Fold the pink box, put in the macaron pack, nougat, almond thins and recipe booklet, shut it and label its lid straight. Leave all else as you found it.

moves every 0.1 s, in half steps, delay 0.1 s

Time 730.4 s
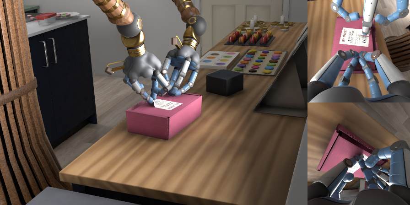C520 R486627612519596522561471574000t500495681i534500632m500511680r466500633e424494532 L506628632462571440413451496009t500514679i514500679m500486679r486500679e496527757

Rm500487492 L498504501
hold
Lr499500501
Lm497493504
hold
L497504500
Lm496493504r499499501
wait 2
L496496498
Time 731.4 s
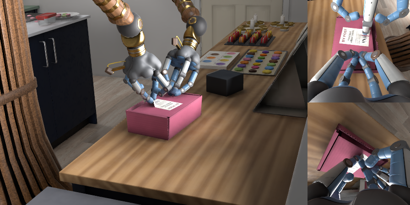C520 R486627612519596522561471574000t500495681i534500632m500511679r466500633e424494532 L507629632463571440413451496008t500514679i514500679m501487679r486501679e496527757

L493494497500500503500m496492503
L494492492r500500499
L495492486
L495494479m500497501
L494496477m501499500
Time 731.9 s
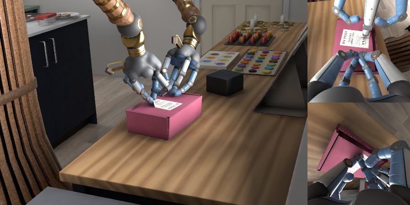C520 R487627612519596522561471574000t500495681i534500632m500511679r466500633e424494532 L506627631462570440414450496013t500514679i514500679m497482681r486500679e496526756

L495500479m501501499
L497504482m502504498
L498506490m502505498
L498506494m502504498
L498506497m501503498
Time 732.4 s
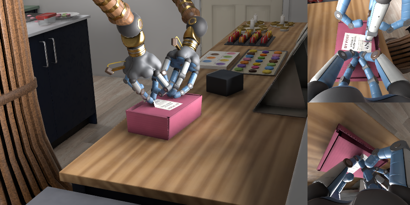C520 R486627612519596522561471574000t500495681i534500632m500511679r466500633e424494532 L506628626462570440414450496011t500514679i514500679m499484680r486500679e497528752

L497504500m501502499
L497502500
L497502500m500500501r500500501
hold
Lm499499501
Lm499498501r498499501
L497502500
L497504500m498497501
Lr498498502
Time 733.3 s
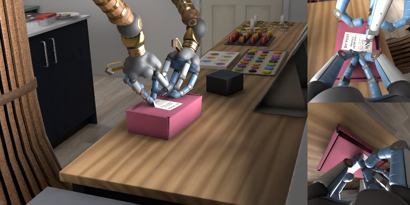C520 R486627612519596522561471574000t500495681i534500632m500510679r466500633e424494532 L506629626462570440414450496006t500514679i514501679m501488678r488501678e497529752

L496506498m498496502r497498502
Lm497496502
Lm497495503r496497502
Lr495497502
Lm496494503r495496502
hold
Lm496493503r495496502
Lm496493504r494496503
Lm496492504r494495503
hold
Lm496491504r494495503
Lm495491504
R498500501
R498498501 Lm495490505r493495503
R498496501 Lr493494503
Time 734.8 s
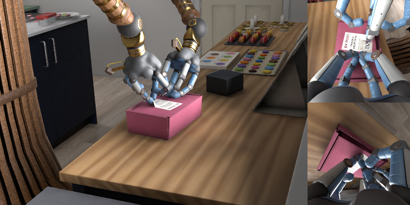C520 R486627612519596522561471574000t500495681i534500632m500510679r466500633e424494532 L506629625462570440414450496007t500514679i514501679m501488678r487501678e497529752

R498494501
R498494501502500499500 Lm495489505
R499494498503500498500 Lr493494503
R498494497505500497500 Lm495488505
R498494497504500495500
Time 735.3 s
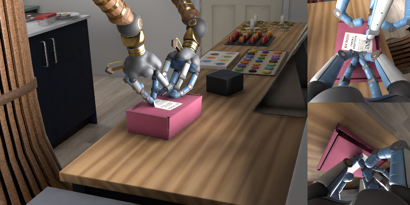C520 R487627612519595523561470573000t500494682i534500632m500509679r466500633e424494531 L506629625462570440414450496007t500514679i514501679m500488678r487501678e497529752

R498492497504500495500
Lm495488505r492494503
R496494498503500498500 Lm495487506
R496494498505500497500
R496492498507500495500
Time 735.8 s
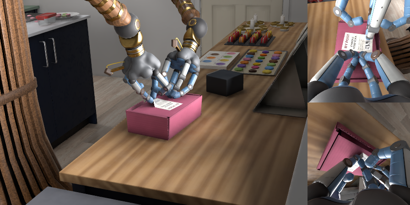C520 R487626612522594526560466572000t500492682i534500632m500508678r466500633e421495529 L506629625462570440414450496007t500514679i514501679m500488678r487500678e497529752

R495492496507500495500 Lr492494504
R497492495507500493500 Lm495486506
R498492497507500493500
R495492496508500494500t500510495
R496492498508500494500m500491494 Lm495486506r492494504
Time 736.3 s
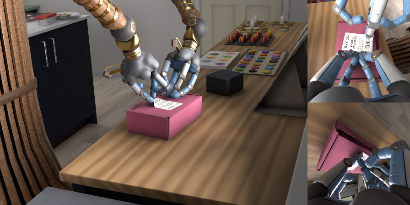C520 R487626611527591532558459570000t500491683i534500632m500507677r466500633e416498524 L506629625462570440414450496007t500514679i514500679m500487678r487500679e497529752

Rm500492495
hold
Lm495485507
hold
hold
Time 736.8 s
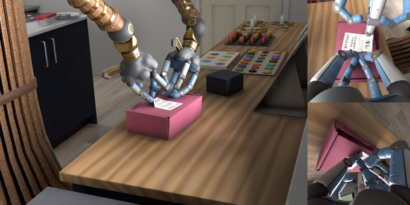C520 R487625611529589535557455569000t500490683i534500632m499502674r466500633e414499522 L506628625462570440414450496008t500514679i514500679m500487678r487500679e497529752

R498498497502500503500
R499496496507500510500
R503498493511500512500e500504500 Lm495484506
R505500494511500512500
R505498494512500514500
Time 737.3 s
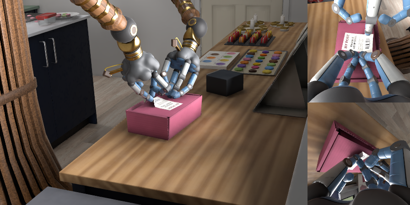C520 R487624610524589539560455566000t500491683i534500632m500502674r466500633e414498522 L506628625462570440414450496008t500514679i514500679m500487679r486500679e497529752

R505498494512500514500 Lm495484506
R505498494512500514500
R507498495512500514500m500495497e491548494
R507500495512500514500 Lr492495503
R504500495510500515500
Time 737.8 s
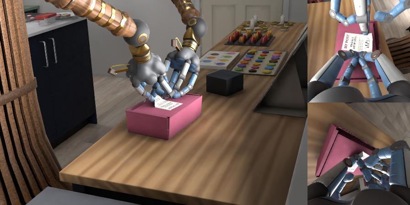C520 R489624609512586549566456561000t500492683i534500632m500502675r466500633e410509519 L506628625462570440414450496008t500514679i514500679m500487679r487499679e497529752

R504500495509500513500 Lm495484506r491496503
R504500495510500510500
R502500496509500509500
R500500497507500507500 Lm495483507
R502500499505500507500
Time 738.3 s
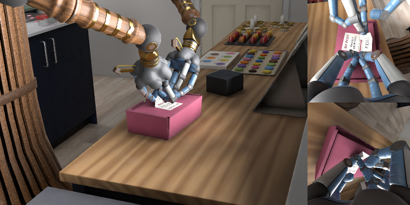C520 R490624608502582557571458557000t500492682i534500632m500503675r466500633e408520519 L506628625462570440414450496008t500514679i514500679m500487678r486499678e497529752

hold
Lm496483507r492496504
hold
hold
hold
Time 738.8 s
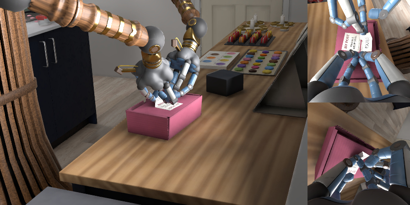C520 R490624608500581559572459556000t500493682i534500632m500503675r466500633e408522519 L506628625462570440414450496008t500514679i514500679m500487678r486499679e497529752

Lr492497504
hold
R500502500 Lm496482508
hold
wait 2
R500500500
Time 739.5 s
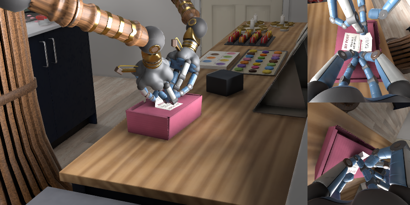C520 R490624608500581559572459556000t500493682i534500632m500503675r466500633e408522519 L506628625462570440414450496008t500514679i514500679m500487679r486499679e497529752

R500498500
R498496501
R498494501 Lr491498504
R500494500e505494504
R500494500 Lm496481507
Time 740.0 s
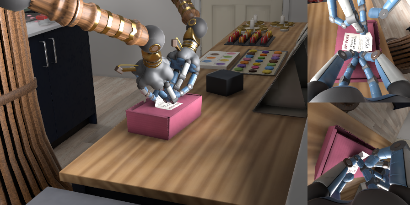C520 R490623608500581559572459556000t500493682i534500632m500503675r466500633e408521519 L506628625462570440414450496008t500514679i514500679m500487679r486500679e497529752

R497494500
R497496500 Lr492498504
R497494500 Lm496481508
R498494501
R500494500
